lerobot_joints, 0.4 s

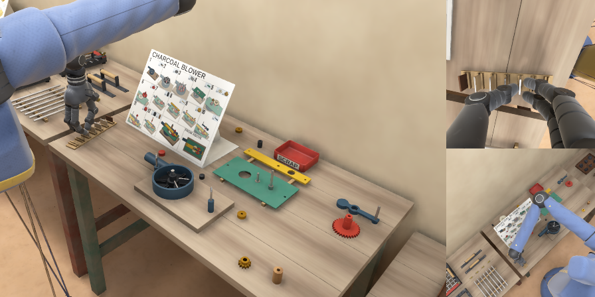R joints 95 -10 -112 110 -66 -3 9, 457 250 50, 0 0 -100, -95 -32 0, 8, tips 0 -16 177, 15 15 178, -15 14 178. Torso joints 762. Base. Camera -59 -1086 889, 55 62 -56, 76 -65 4
{"j1.pos": 95.1, "j2.pos": -9.9, "j3.pos": -112.4, "j4.pos": 110.1, "j5.pos": -66.4, "j6.pos": -3.2, "j7.pos": 9.5, "grip.pos": 5, "thumb_x.pos": 0.0, "thumb_y.pos": -15.5, "thumb_z.pos": 177.0, "index_x.pos": 15.2, "index_y.pos": 14.7, "index_z.pos": 178.1, "middle_x.pos": -15.2, "middle_y.pos": 14.4, "middle_z.pos": 178.3, "t1.pos": 762.2, "forward.pos": 0.0, "left.pos": 0.0, "turn_left.pos": 0.0}

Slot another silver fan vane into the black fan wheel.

{"j1.pos": 94.5, "j2.pos": -10.1, "j3.pos": -112.9, "j4.pos": 109.7, "j5.pos": -66.2, "j6.pos": -3.7, "j7.pos": 9.2, "grip.pos": 5, "thumb_x.pos": 0.0, "thumb_y.pos": -15.6, "thumb_z.pos": 177.0, "index_x.pos": 15.2, "index_y.pos": 15.0, "index_z.pos": 178.1, "middle_x.pos": -15.2, "middle_y.pos": 14.0, "middle_z.pos": 178.3, "t1.pos": 762.2, "forward.pos": 0.0, "left.pos": 0.0, "turn_left.pos": 0.0}
